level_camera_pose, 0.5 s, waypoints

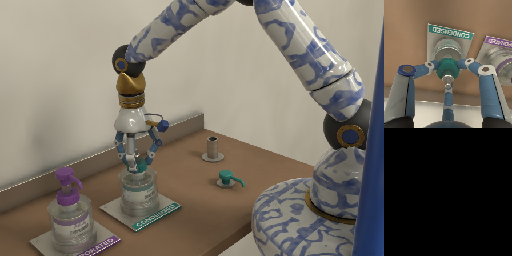R -149 483 963, -1 100 0, -90 -1 -43, 41, tips 0 -28 145, 25 13 146, -24 15 146. Base. Camera 615, -1 38 92, 100 3 0
R463621491499600500410499457041t500500500i500500500m500500500 B500500500

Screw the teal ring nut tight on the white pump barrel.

R463621491500600500420500560026t500525488i467484480m532478479
